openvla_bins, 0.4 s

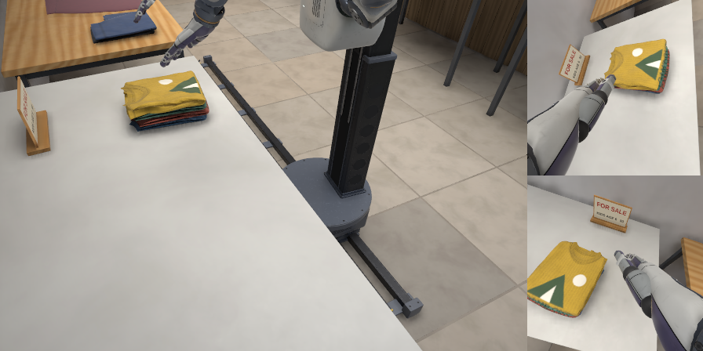R -301 -514 1217, 29 86 42, -93 36 -10, 29, tips 55 104 75, 27 143 97, 4 153 102, -18 145 97, -40 123 85. L -150 -268 953, 15 78 61, 88 17 -44, 29, tips 56 -104 74, 27 -143 97, 4 -153 102, -17 -145 97, -40 -123 85. Base. Camera 685, 0 -74 -67

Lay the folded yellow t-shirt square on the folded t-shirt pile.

done
